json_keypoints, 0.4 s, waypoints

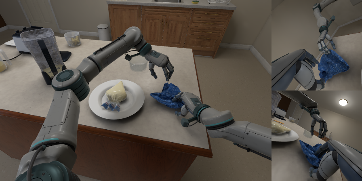R 552 148 950, 18 45 -87, 71 55 43, 41, tips 15 20 122, 21 75 123, 4 75 123, -13 76 119, -27 77 107. L 625 268 1011, 15 -25 -96, -4 97 -26, 49, tips 15 -15 122, 21 -79 123, 4 -80 123, -12 -80 120, -28 -82 106. Camera 118 50 1419, 59 44 -68, 59 -81 0
{"right": {"points": [530.7, 93.4, 1055.0, 530.8, 130.9, 937.0, 573.8, 164.5, 963.3], "thumb": [14.6, 19.5, 121.9], "index": [21.0, 75.0, 123.3], "middle": [4.0, 75.1, 122.9], "ring": [-12.7, 75.6, 119.1], "little": [-27.5, 76.8, 107.3]}, "left": {"points": [606.8, 298.0, 1126.0, 623.6, 301.6, 1002.2, 626.4, 234.6, 1020.1], "thumb": [14.8, -15.2, 121.8], "index": [20.8, -79.4, 123.3], "middle": [3.7, -79.8, 122.8], "ring": [-12.4, -80.2, 119.8], "little": [-27.8, -81.8, 106.4]}}

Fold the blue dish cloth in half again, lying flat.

{"right": {"points": [532.8, 72.7, 1090.2, 529.7, 101.5, 970.0, 564.1, 144.0, 994.1], "thumb": [14.6, 20.5, 121.9], "index": [21.0, 75.2, 123.3], "middle": [4.0, 75.5, 122.9], "ring": [-12.8, 75.1, 119.1], "little": [-27.4, 77.0, 107.1]}, "left": {"points": [606.2, 297.7, 1126.4, 623.1, 301.2, 1002.7, 625.9, 234.5, 1020.5], "thumb": [15.0, -15.5, 121.8], "index": [20.8, -79.6, 123.3], "ring": [-12.4, -80.4, 119.8], "little": [-27.8, -81.9, 106.0]}}
